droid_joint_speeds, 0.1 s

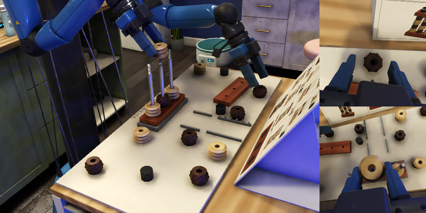R joints -30 1 129 -6 -93 14, 475 -10 222, 57 22 -79, 27 -96 -7, 43. L joints 5 13 86 -2 -67 3, 638 268 68, 54 7 -84, 13 -99 0, 62. Torso joints 780. Base. Camera 1149 -620 559, -64 58 -50, 70 71 -7

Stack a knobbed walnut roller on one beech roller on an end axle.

[0.03, -0.06, 0.00, 0.02, 0.06, -0.01, 0.64, 0.00, -0.01, 0.01, 0.00, 0.00, 0.00, 0.34, 0.000, 0.000, 0.000, 0.00]
